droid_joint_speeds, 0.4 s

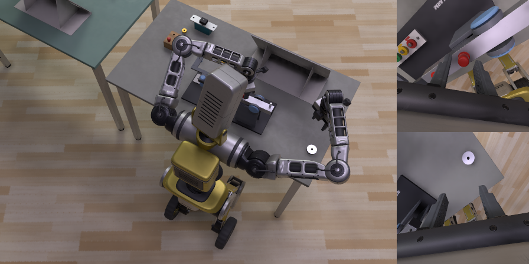R joints 144 69 -126 105 -69 100 62, 380 -360 275, 0 0 -100, -50 -87 0, 54. L joints 120 14 -101 99 -63 83 33, 374 -4 242, 1 0 -100, -74 -67 -1, 38. Torso joints 360. Base. Camera -574 -327 1826, 38 23 -90, 50 -86 -1

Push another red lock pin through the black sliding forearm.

[0.00, 0.00, 0.00, 0.00, 0.00, 0.00, 0.00, 0.51, 0.17, 0.52, -0.01, 0.10, -0.04, 0.20, -0.08, 0.65, 0.000, 0.000, 0.000, 0.000]
